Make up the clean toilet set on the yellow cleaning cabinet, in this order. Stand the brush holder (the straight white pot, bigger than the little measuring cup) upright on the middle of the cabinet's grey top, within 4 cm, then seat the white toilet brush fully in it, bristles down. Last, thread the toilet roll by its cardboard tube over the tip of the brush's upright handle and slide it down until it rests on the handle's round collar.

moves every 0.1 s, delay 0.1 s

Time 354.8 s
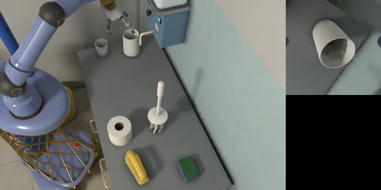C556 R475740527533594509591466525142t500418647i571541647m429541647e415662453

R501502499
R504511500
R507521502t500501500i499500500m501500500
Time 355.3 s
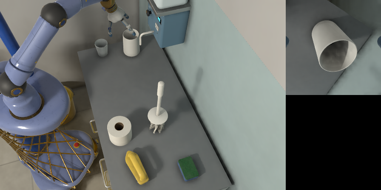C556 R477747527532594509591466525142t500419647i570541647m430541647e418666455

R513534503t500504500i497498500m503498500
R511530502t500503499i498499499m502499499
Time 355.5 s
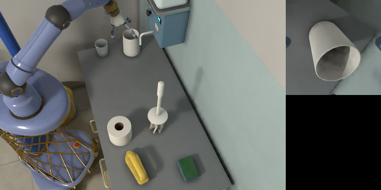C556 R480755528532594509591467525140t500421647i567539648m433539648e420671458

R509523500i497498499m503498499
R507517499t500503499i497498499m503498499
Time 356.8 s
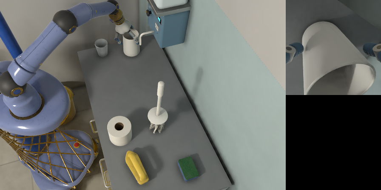C556 R484764528533594509591466525098t500443646i549528647m450529647e422676459

Rt500505500i496498500m498501500
Rt500503500i501501500
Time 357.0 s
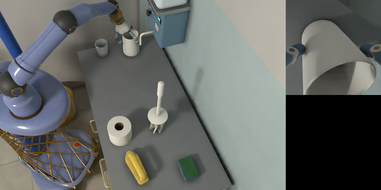C556 R484764528533594509591466525095t500445646i547527647m451528647e422676459

Rt500500501i494497500m507497500
Rt500504500i487492499m515492499
Rt500508500i482489498m520489498
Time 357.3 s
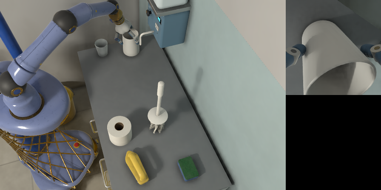C556 R484764528533594509591466525094t500444647i547527647m452528647e422676459

Rt500510499m517491498
Ri483492498
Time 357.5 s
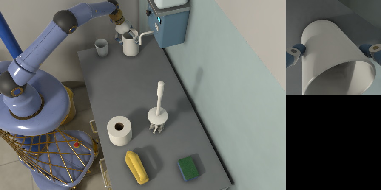C556 R484764528532594509591466525092t500445647i546526647m453526647e422676459

Rm515492499
Rt500509500
R500498498i483491498
R501489491
R502480482500498500500
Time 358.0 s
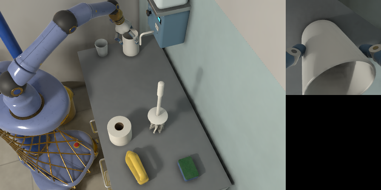C556 R484764528532594509591466526091t500444647i546525647m453525647e422674458

R497480470500496500500m516494498
R491485462500494500500
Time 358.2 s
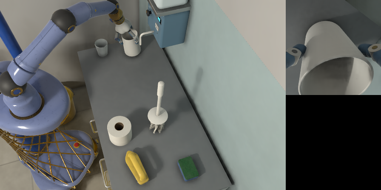C556 R484759523532594510590466528090t500445647i546524647m453524647e421668452

R485491456500493500500e493467463
R481497451500492501500
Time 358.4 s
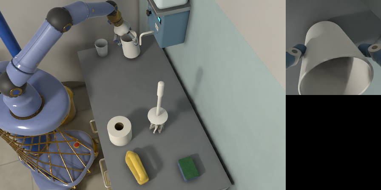C556 R482757514532594512588465532090t500445647i546524647m453524647e419660444

R481498447499492501500
R482498447499492501500i483494498m516496499
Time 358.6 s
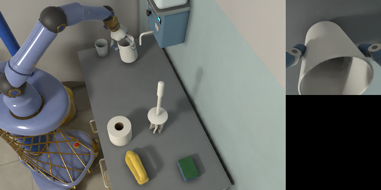C556 R477756503531594514586465537090t500445647i546524647m454524647e416653436

R487499447500491501500
R495501447499490501500
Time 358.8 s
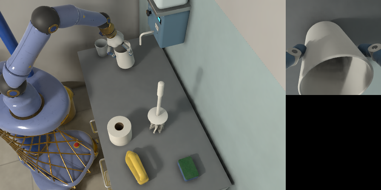C556 R473756491531594516583465543090t500445647i546524647m454525647e413648428

R504501448499490501500
R511500451500491501500
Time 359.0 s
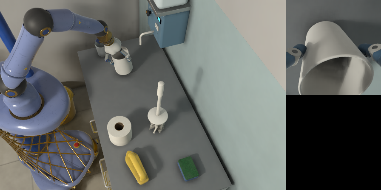C556 R473757480529594518580466549090t500446647i546524647m454525647e412646420

R521500454500491501500
R528500457499491500500
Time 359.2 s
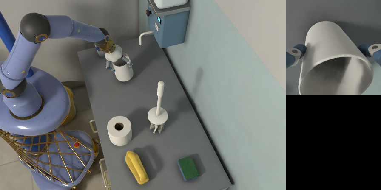C556 R475757469527594520576466555090t500446647i546524647m454525647e413647411

R533500460500491500500
R534499462500492500500
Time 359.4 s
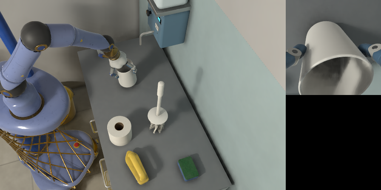C556 R482757460526594522572466560090t500446647i546524647m454525647e417650402

R534500459500491500500e517522461
R533503457500491500500e515525460
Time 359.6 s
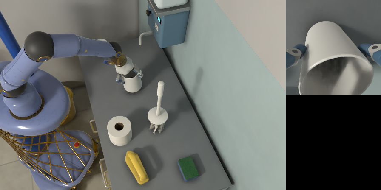C556 R490757451524594523568466565090t500446647i546524647m454525647e420655394

R527505453500493500500
R518505454500495499500
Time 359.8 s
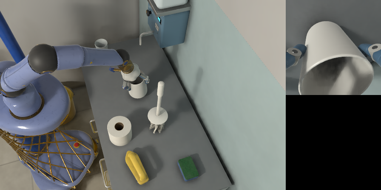C556 R497758441522594525564467570090t500446647i546524647m454525647e422660386

R510504463500496499500
R505503474500497500500
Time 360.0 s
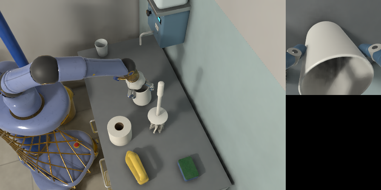C556 R500759431521594526561466572090t500446647i546524647m454525647e422663380

R502501487
R500500496
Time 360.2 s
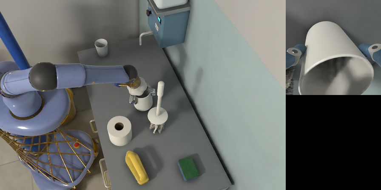C556 R500760426521594527559466573090t500446647i546524647m454525647e422664378

hold
hold
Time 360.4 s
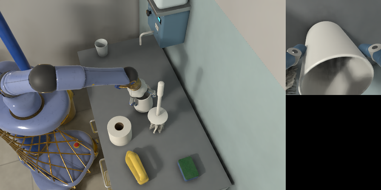C556 R500760426521594527559466573090t500446647i546524647m454525647e422664378

R500500500498500501500
R500502500496500502500i482494498m517496498
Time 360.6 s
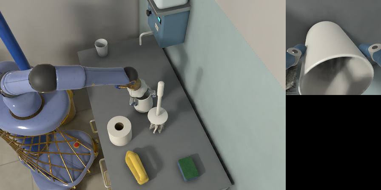C556 R500760426520594526560467573090t500446647i546524647m454525647e422664379

R500503501496500502500
R500502500496500502500
